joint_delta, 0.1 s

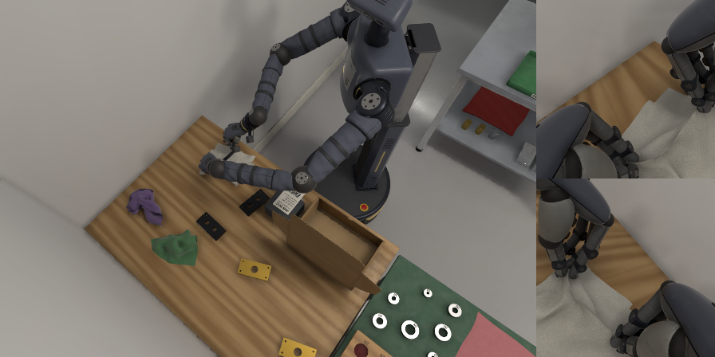R joints 64 -3 -85 72 22 -77 91, 592 127 63, 9 13 -99, 99 -14 7, 0, tips 12 48 124, 22 47 125, 3 54 127, -12 47 122, -27 49 109. L joints 62 37 -65 59 97 -56 -36, 658 221 62, -9 -13 -99, -69 72 -3, 0, tips 14 -41 124, 20 -54 126, 4 -52 125, -12 -47 121, -28 -49 109. Torso joints 730. Base. Camera 401 945 1386, 3 -45 -89, -100 3 -5

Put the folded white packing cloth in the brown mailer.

R498499499497498503500500t505520491i498489495m501491495r500500500l500501500 L498498501496501501496500t503478491i500514494m500504498r500500500l500500500 B500500500
